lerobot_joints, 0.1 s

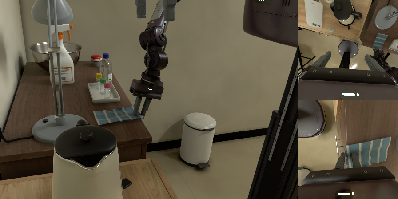R joints 61 64 -106 110 -39 -33 30, 388 -263 11, 25 1 -97, 97 5 25, 22. L joints 149 -3 -138 95 -40 60 -166, 460 18 397, -8 8 -99, 16 -98 -9, 110. Torso joints 869. Camera 654 553 453, -32 -86 -41, -95 32 7
{"right_j1.pos": 61.1, "right_j2.pos": 64.1, "right_j3.pos": -105.7, "right_j4.pos": 110.3, "right_j5.pos": -39.4, "right_j6.pos": -33.4, "right_j7.pos": 30.0, "right_grip.pos": 20, "left_j1.pos": 149.1, "left_j2.pos": -2.6, "left_j3.pos": -137.8, "left_j4.pos": 95.1, "left_j5.pos": -40.1, "left_j6.pos": 59.9, "left_j7.pos": -166.0, "left_grip.pos": 100, "t1.pos": 868.9}

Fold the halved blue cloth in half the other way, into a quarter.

{"right_j1.pos": 63.1, "right_j2.pos": 65.1, "right_j3.pos": -106.9, "right_j4.pos": 111.9, "right_j5.pos": -40.3, "right_j6.pos": -33.2, "right_j7.pos": 31.0, "right_grip.pos": 20, "left_j1.pos": 149.3, "left_j2.pos": -2.5, "left_j3.pos": -137.6, "left_j4.pos": 95.2, "left_j5.pos": -40.2, "left_j6.pos": 60.0, "left_j7.pos": -166.0, "left_grip.pos": 100, "t1.pos": 868.4}
